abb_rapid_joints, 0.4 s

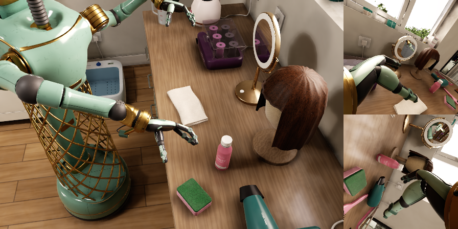R joints 113 10 45 73 26 20 -141, 611 -34 175, 84 -26 -47, 29 96 0, 81, tips 13 -10 103, 18 89 104, 3 90 105. L joints 138 137 84 122 101 62 -124, 309 386 253, 66 -67 -34, -71 -71 0, 81, tips 13 9 104, 18 -85 106, 3 -87 105. Torso joints 626. Camera 893 -435 866, -41 53 -74, 80 60 -1
T_ROB_R: MoveAbsJ [112.8,9.8,45.4,73.4,25.5,20.2,-141.1], vmax, fine, tool0;
T_ROB_R: g_MoveTo 80.6;
T_ROB_R: Set_thumb [12.6,-10.4,103.3];
T_ROB_R: Set_index [17.8,89.0,104.3];
T_ROB_R: Set_middle [3.4,89.6,105.3];
T_ROB_L: MoveAbsJ [138.1,136.8,84.0,122.1,100.7,62.0,-124.2], vmax, fine, tool0;
T_ROB_L: g_MoveTo 80.6;
T_ROB_L: Set_thumb [12.6,8.6,103.8];
T_ROB_L: Set_index [17.7,-85.2,105.5];
T_ROB_L: Set_middle [3.1,-87.3,105.3];
Set_torso [626.2];

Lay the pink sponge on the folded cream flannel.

T_ROB_R: MoveAbsJ [112.6,9.9,45.5,73.4,25.0,20.2,-140.8], vmax, fine, tool0;
T_ROB_R: Set_thumb [12.6,-10.3,103.3];
T_ROB_L: MoveAbsJ [138.0,136.9,83.9,122.0,100.8,61.8,-124.4], vmax, fine, tool0;
T_ROB_L: Set_thumb [12.6,8.8,103.7];
T_ROB_L: Set_index [17.8,-86.9,105.1];
T_ROB_L: Set_middle [3.2,-88.1,104.5];
Set_torso [584.2];
